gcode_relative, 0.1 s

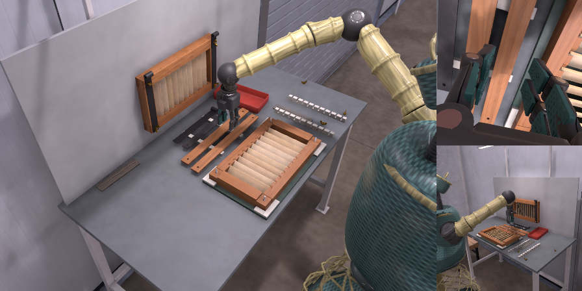R 772 76 119, 0 0 -100, -98 -19 0, 46. Base. Camera -108 895 1127, 55 -48 -69, -66 -75 0

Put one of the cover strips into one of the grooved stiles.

G91 G1 X0.2 Y0.0 Z-18.6
